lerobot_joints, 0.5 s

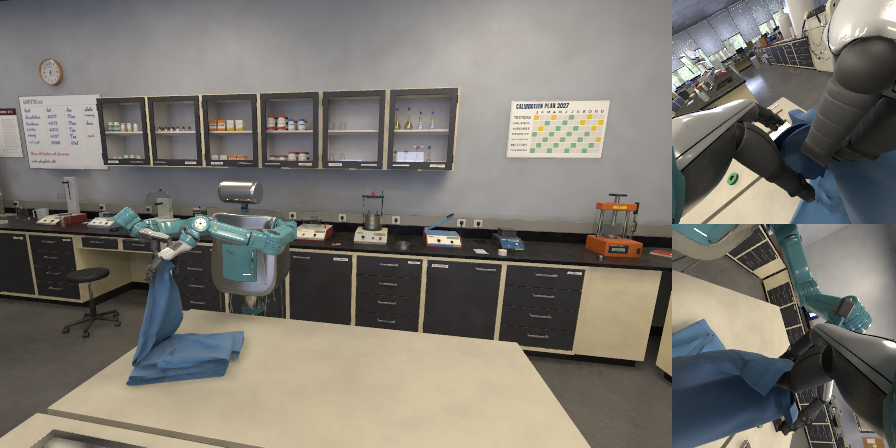R joints 95 26 -65 64 122 -79 -84, 557 -61 415, 30 37 -88, -47 86 20, 1, tips 15 36 125, 22 52 126, 5 53 127. L joints 95 15 -71 77 60 -70 60, 613 -18 378, 6 -30 -95, -99 13 -10, 96, tips 15 12 123, 21 -106 124, 4 -106 126. Torso joints 357. Base. Camera 1535 862 778, -96 -23 -18, -24 97 1
{"right_j1.pos": 95.4, "right_j2.pos": 25.8, "right_j3.pos": -64.7, "right_j4.pos": 64.5, "right_j5.pos": 122.2, "right_j6.pos": -79.3, "right_j7.pos": -83.6, "right_grip.pos": 1, "right_thumb_x.pos": 14.6, "right_thumb_y.pos": 36.4, "right_thumb_z.pos": 125.3, "right_index_x.pos": 21.9, "right_index_y.pos": 51.5, "right_index_z.pos": 125.9, "right_middle_x.pos": 5.0, "right_middle_y.pos": 52.7, "right_middle_z.pos": 126.6, "left_j1.pos": 95.0, "left_j2.pos": 14.6, "left_j3.pos": -71.5, "left_j4.pos": 77.2, "left_j5.pos": 59.5, "left_j6.pos": -70.0, "left_j7.pos": 59.8, "left_grip.pos": 100, "left_thumb_x.pos": 14.9, "left_thumb_y.pos": 11.8, "left_thumb_z.pos": 123.1, "left_index_x.pos": 21.1, "left_index_y.pos": -105.9, "left_index_z.pos": 124.1, "left_middle_x.pos": 3.8, "left_middle_y.pos": -106.3, "left_middle_z.pos": 125.5, "t1.pos": 356.8, "forward.pos": 0.0, "left.pos": 0.0, "turn_left.pos": 0.0}

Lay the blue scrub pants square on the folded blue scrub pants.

{"right_j1.pos": 95.4, "right_j2.pos": 25.8, "right_j3.pos": -64.7, "right_j4.pos": 64.6, "right_j5.pos": 122.2, "right_j6.pos": -79.2, "right_j7.pos": -83.6, "right_grip.pos": 0, "right_thumb_x.pos": 19.2, "right_thumb_y.pos": 69.4, "right_thumb_z.pos": 110.8, "right_index_x.pos": 18.7, "right_index_y.pos": 30.7, "right_index_z.pos": 115.7, "right_middle_x.pos": 5.0, "right_middle_y.pos": 40.5, "right_middle_z.pos": 119.9, "left_j1.pos": 96.6, "left_j2.pos": 10.5, "left_j3.pos": -71.1, "left_j4.pos": 66.3, "left_j5.pos": 66.4, "left_j6.pos": -68.5, "left_j7.pos": 41.1, "left_grip.pos": 100, "left_thumb_x.pos": 14.9, "left_thumb_y.pos": 12.0, "left_thumb_z.pos": 123.5, "left_index_x.pos": 21.1, "left_index_y.pos": -106.1, "left_index_z.pos": 124.5, "left_middle_x.pos": 3.9, "left_middle_y.pos": -105.8, "left_middle_z.pos": 125.5, "t1.pos": 356.8, "forward.pos": 0.0, "left.pos": 0.1, "turn_left.pos": 0.0}
